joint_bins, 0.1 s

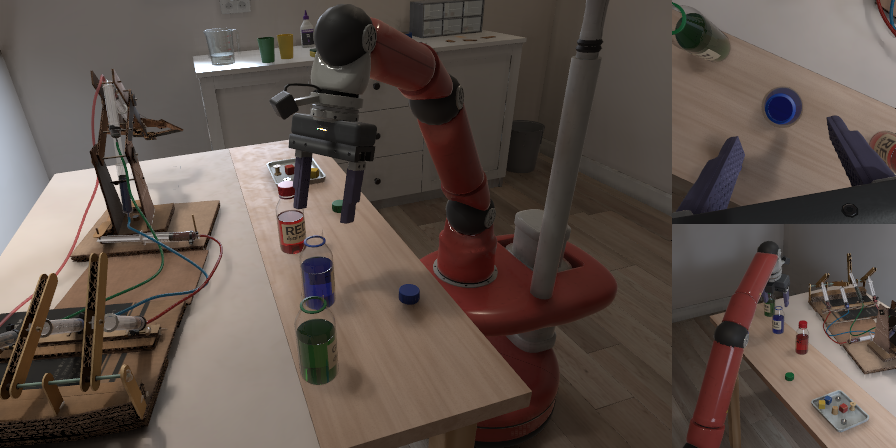R joints -28 25 17 46 -9 93 4, 518 343 149, 24 17 -96, 60 -80 0, 72. Torso joints 189. Camera 657 916 443, -23 -85 -48, -96 29 -5

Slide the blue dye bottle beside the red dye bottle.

128 127 128 131 128 125 128 168 128
